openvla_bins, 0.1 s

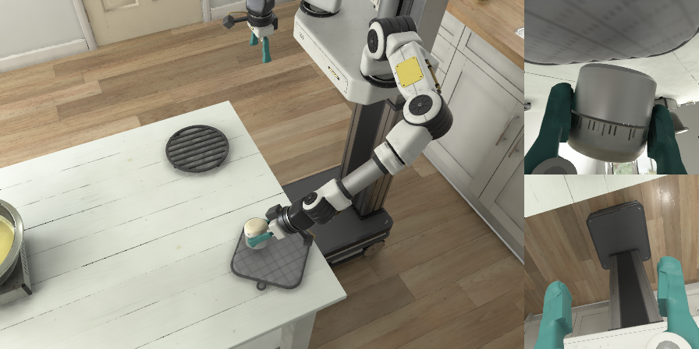R -5 -347 1279, 0 63 78, -42 -71 57, 72. L -8 151 1185, -74 38 56, -35 49 -80, 62. Camera 1092, 0 -63 -78

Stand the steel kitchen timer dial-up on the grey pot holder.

128 128 128 128 128 128 255 135 131 127 142 124 127 184
